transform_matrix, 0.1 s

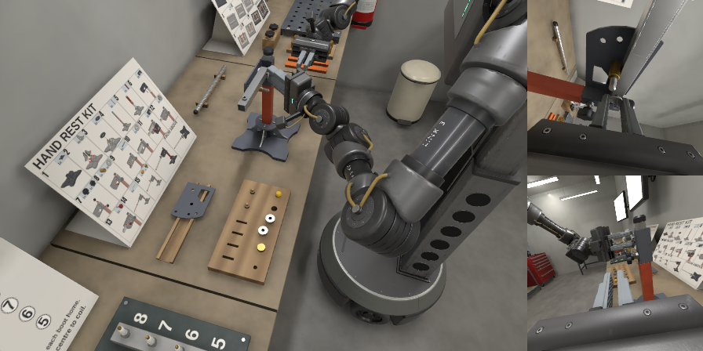R 468 -10 226, 1 100 0, 100 -1 1, 10. L 517 125 267, 84 -53 5, 0 9 100, 20. Base. Camera 295 856 771, 20 -61 -77, -95 -33 1
right matrix: -0.007 1.000 0.007 0.468 -0.004 -0.007 1.000 -0.010 1.000 0.007 0.004 0.226; gripper: 0.010
left matrix: 0.537 0.000 0.844 0.517 0.840 0.095 -0.534 0.125 -0.080 0.996 0.051 0.267; gripper: 0.020
base: 0.000 0.000 0.000

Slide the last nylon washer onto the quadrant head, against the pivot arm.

right matrix: -0.007 1.000 0.007 0.468 -0.003 -0.007 1.000 -0.010 1.000 0.007 0.003 0.226
left matrix: 0.536 0.003 0.844 0.518 0.841 0.086 -0.535 0.125 -0.075 0.996 0.044 0.267; gripper: 0.035
